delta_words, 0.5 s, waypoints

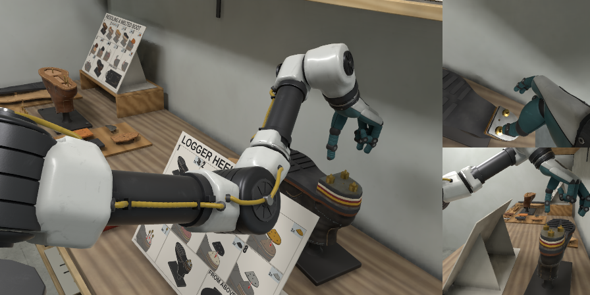R 287 373 773, 0 100 0, 89 0 47, 78, tips 15 2 125, 24 93 125, 6 97 125, -10 40 66, -21 39 60. Base. Camera 658, 2 44 90, 100 -4 0

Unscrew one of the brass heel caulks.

R left 24 down 14 near 20 cw 44 close 42t500522500i500478500m500477500r500500501l500500500 B500500500
